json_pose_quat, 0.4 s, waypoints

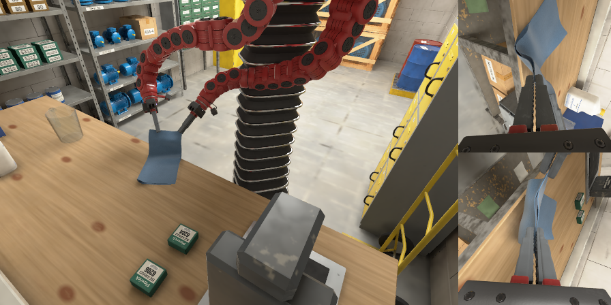R 22 -574 992, 77 14 -62, 63 0 78, 3. L 45 -473 993, 39 -68 -62, 49 -41 77, 3. Camera 976 -476 1583, -77 19 -62, 22 98 2
{"right": {"position": [0.022, -0.574, 0.992], "rotation": [0.261, 0.615, 0.657, 0.348], "gripper": 0.003}, "left": {"position": [0.045, -0.473, 0.993], "rotation": [0.433, 0.837, 0.328, 0.065], "gripper": 0.003}}

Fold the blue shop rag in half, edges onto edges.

{"right": {"position": [0.045, -0.582, 1.005], "rotation": [0.171, 0.676, 0.633, 0.336], "gripper": 0.004}, "left": {"position": [0.069, -0.479, 1.003], "rotation": [0.456, 0.775, 0.435, -0.048]}}
